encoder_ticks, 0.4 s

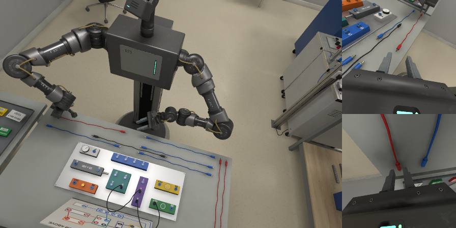R joints 92 37 -140 124 -79 -30 -93, 362 -443 853, 4 -50 -86, 100 8 0, 22. L joints 44 47 -114 137 22 -35 -149, 297 56 891, 35 -79 -50, -91 -41 0, 39. Torso joints 783. Base. Camera 885 224 1986, -56 0 -83, -24 96 16
3091,2473,455,3456,1151,1712,986,22,2551,2584,750,3610,2302,1648,355,39,783,0,0,2048

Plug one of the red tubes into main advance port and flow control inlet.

3062,2465,459,3423,1165,1705,979,22,2551,2584,750,3610,2302,1649,356,39,783,0,0,2048
